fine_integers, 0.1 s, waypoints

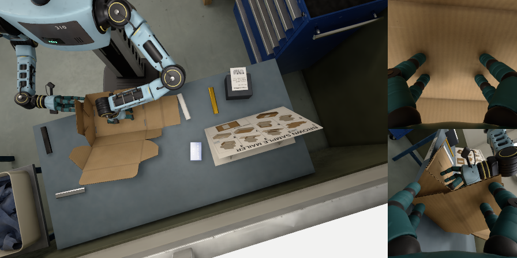R 312 -60 97, 6 99 -15, 39 12 91, 98, tips 19 -54 132, 19 60 130, -19 54 131, -19 -54 131. L 362 123 17, 0 0 -100, -19 98 0, 76, tips 19 47 131, 19 -46 131, -19 -45 131, -19 45 131. Base. Camera 570 475 1110, -13 0 -99, 2 100 0
31249,-5993,9746,-5017,-21780,-18896,9784,1887,-5413,13158,1857,5990,13008,-1857,5359,13133,-1857,-5352,13146,36224,12306,1653,2972,-31252,31,7624,1873,4653,13083,1857,-4592,13101,-1857,-4505,13100,-1857,4503,13080,0,0,0

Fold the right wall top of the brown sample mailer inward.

31087,-4818,9391,-3664,-21529,-18085,10290,1887,-5835,13159,1857,6120,13094,-1857,5791,13134,-1857,-5784,13147,36234,12341,1021,2993,-31134,-11,7605,1873,4552,13083,1857,-4568,13109,-1857,-4752,13156,-1857,4701,13184,-3,-5,-7
